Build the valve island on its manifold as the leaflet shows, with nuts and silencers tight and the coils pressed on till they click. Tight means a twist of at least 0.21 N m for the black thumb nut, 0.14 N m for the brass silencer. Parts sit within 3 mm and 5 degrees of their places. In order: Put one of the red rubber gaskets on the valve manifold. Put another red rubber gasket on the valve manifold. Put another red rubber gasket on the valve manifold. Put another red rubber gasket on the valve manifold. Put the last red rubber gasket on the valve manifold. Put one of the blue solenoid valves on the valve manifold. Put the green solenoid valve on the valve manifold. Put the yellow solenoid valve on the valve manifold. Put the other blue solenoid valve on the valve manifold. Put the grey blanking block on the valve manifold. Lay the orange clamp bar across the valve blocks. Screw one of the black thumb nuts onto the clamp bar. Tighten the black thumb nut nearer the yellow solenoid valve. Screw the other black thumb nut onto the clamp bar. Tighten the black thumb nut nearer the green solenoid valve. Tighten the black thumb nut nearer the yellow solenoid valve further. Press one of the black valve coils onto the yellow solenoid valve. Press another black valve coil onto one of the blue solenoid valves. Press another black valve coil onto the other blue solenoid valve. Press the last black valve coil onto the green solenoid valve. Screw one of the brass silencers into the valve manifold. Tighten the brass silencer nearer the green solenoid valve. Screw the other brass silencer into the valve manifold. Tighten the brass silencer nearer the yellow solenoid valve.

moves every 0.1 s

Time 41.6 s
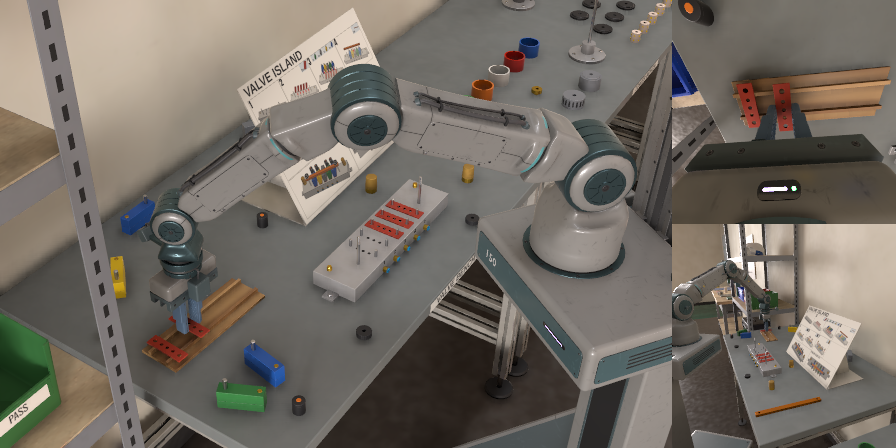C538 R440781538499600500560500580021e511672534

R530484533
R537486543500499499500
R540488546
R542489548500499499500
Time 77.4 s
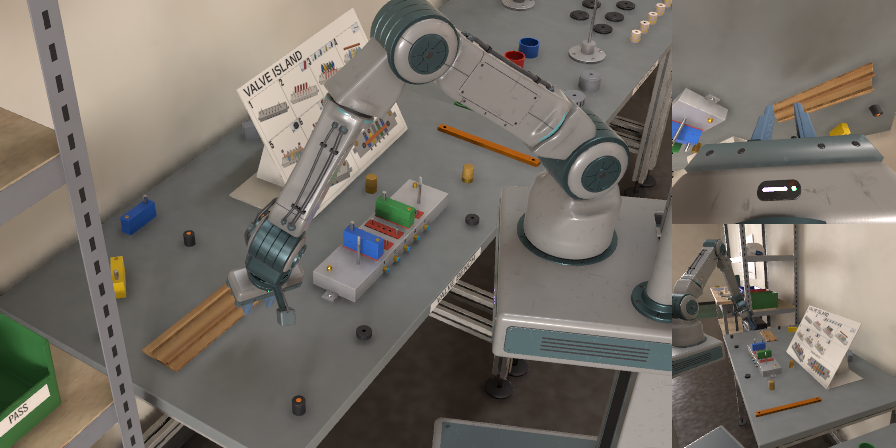C538 R468770537480590539410500455028e526645534

R498501502 B538498451
B546497441
B548497439
B545498445
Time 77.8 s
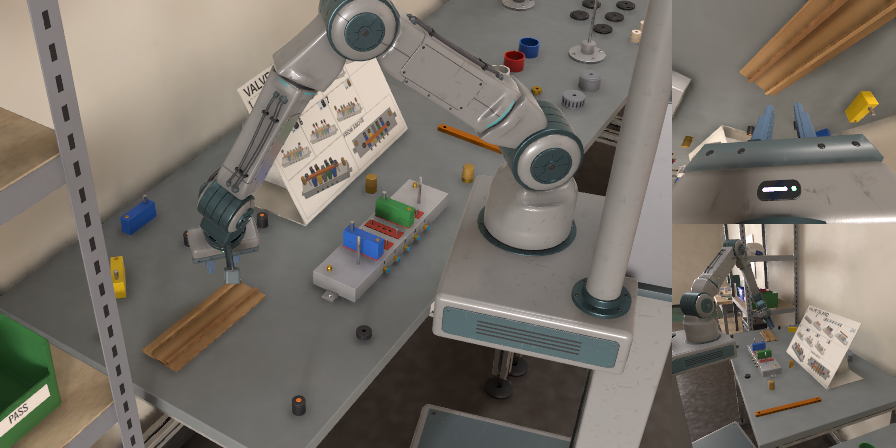C538 R449770566487590542404500471028e506645553

B536499458
B522499474
hold
R502498498
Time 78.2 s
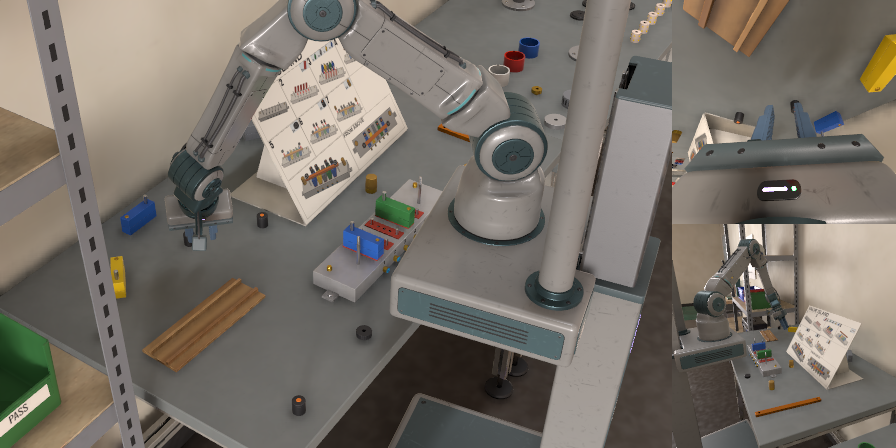C538 R440770583491590543402500480028e496645565

R501499498
hold
hold
hold
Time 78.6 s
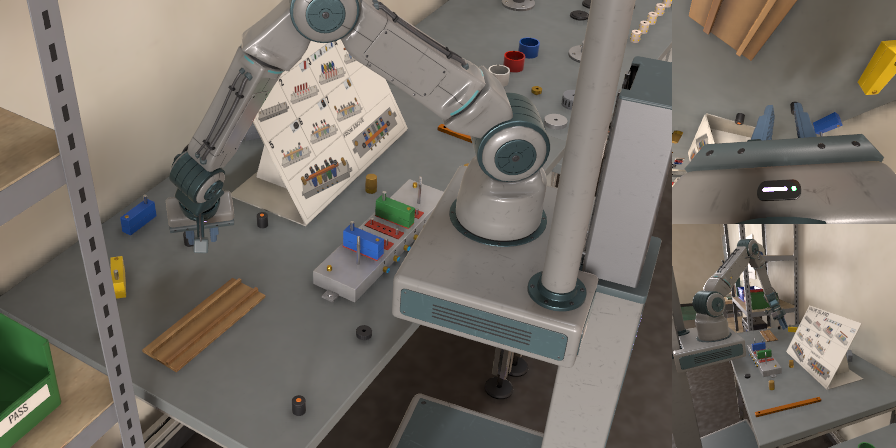C538 R441770581491590543402500479028e497645564

hold
hold
R488499497500500500514 B500500500
R475497493
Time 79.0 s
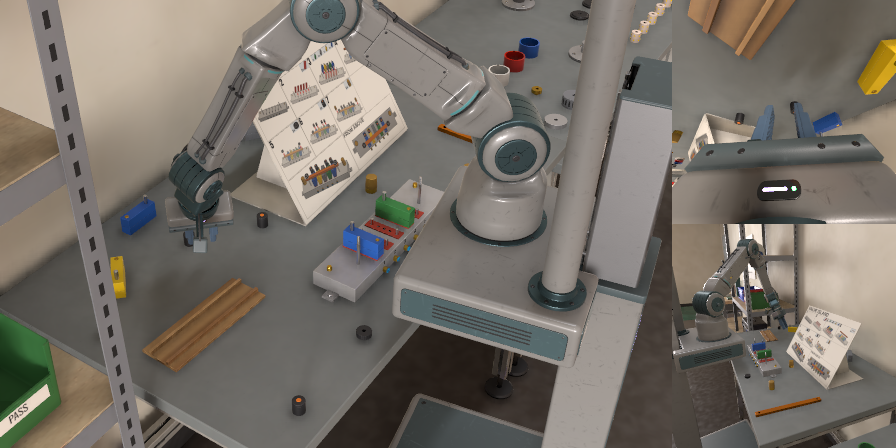C538 R439770581491590543402500479040e496646564

R461496490
R452495488
R446495486
R446496485
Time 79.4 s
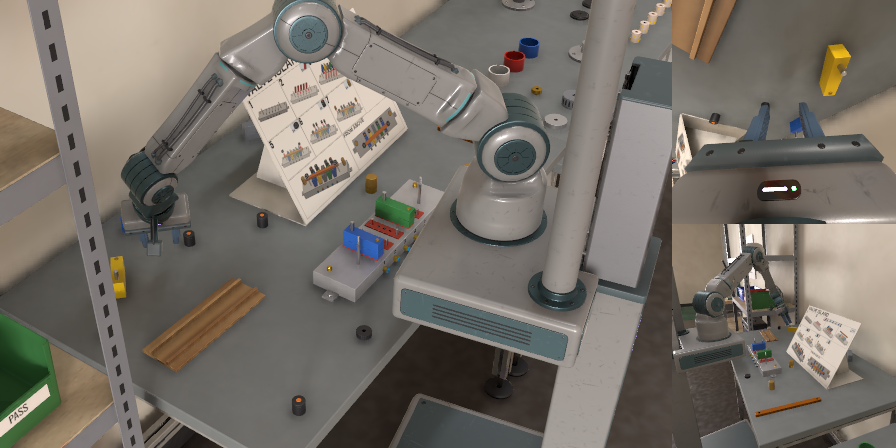C538 R419768576491590543402500479042e489656564

R452499487
R461503490
R476507494
R490510497
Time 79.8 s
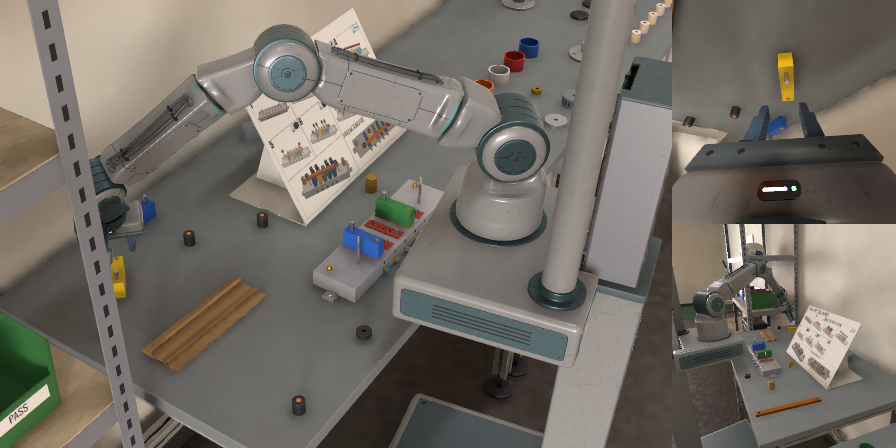C538 R403769571492590543402501479042e482671563

R497508500
R499505500
hold
R501501500
